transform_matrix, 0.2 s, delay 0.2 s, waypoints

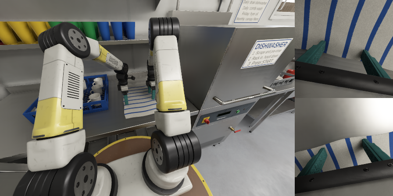R 627 -268 14, 0 0 -100, -100 1 0, 89. L 623 -48 14, 0 0 -100, -100 0 0, 90. Camera -52 -26 516, 77 -23 -60, -29 -96 0
right matrix: -0.010 -1.000 0.000 0.627 -1.000 0.010 0.005 -0.268 -0.005 0.000 -1.000 0.014; gripper: 0.089
left matrix: -0.002 -1.000 0.000 0.623 -1.000 0.002 0.004 -0.048 -0.004 0.000 -1.000 0.014; gripper: 0.090

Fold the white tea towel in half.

right matrix: -0.010 -1.000 0.002 0.631 -1.000 0.010 0.004 -0.267 -0.004 -0.002 -1.000 0.011; gripper: 0.079
left matrix: -0.001 -1.000 0.000 0.627 -1.000 0.001 0.005 -0.047 -0.005 0.000 -1.000 0.012; gripper: 0.080
